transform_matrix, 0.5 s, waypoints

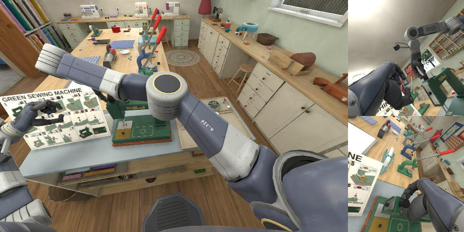R 578 202 274, 0 0 -100, 94 -34 0, 25, tips 14 22 124, 23 59 125, 6 66 126, -10 43 56, -22 42 51. L 515 365 273, 46 -79 -41, -23 34 -91, 12, tips 17 -28 106, 17 -66 108, 6 -43 74, -10 -40 66, -21 -39 59. Base. Head -11 50. Camera 110 -12 625, 63 -13 -76, -20 -98 0
right matrix: 0.341 0.940 0.000 0.578 0.940 -0.341 0.002 0.202 0.002 -0.001 -1.000 0.274; gripper: 0.025; thumb: 0.014 0.022 0.124; index: 0.023 0.059 0.125; middle: 0.006 0.066 0.126; ring: -0.010 0.043 0.056; little: -0.022 0.042 0.051
left matrix: -0.858 -0.226 0.461 0.515 -0.513 0.340 -0.788 0.365 0.022 -0.913 -0.408 0.273; gripper: 0.012; thumb: 0.017 -0.028 0.106; index: 0.017 -0.066 0.108; middle: 0.006 -0.043 0.074; ring: -0.010 -0.040 0.066; little: -0.021 -0.039 0.059
base: 0.000 0.000 0.000
head: -0.200 0.869

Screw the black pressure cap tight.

right matrix: 0.333 0.943 -0.002 0.578 0.943 -0.333 0.001 0.200 0.001 -0.002 -1.000 0.273; gripper: 0.036; thumb: 0.015 0.020 0.124; index: 0.023 0.071 0.125; middle: 0.007 0.072 0.125; ring: -0.010 0.040 0.062; little: -0.021 0.039 0.057
left matrix: -0.858 -0.226 0.461 0.515 -0.513 0.341 -0.788 0.364 0.021 -0.912 -0.409 0.273; middle: 0.006 -0.044 0.073
